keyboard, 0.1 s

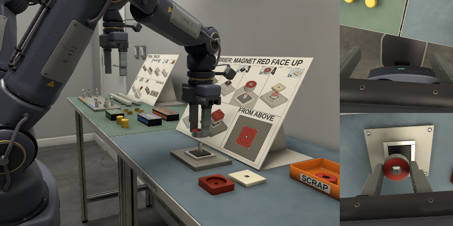R 77 196 736, 0 100 0, 48 0 -88, 41. L -178 60 963, 0 100 0, 55 0 -84, 110. Camera 275, 0 20 98, 100 -1 0

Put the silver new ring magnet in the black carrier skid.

R> f3 s1 x6
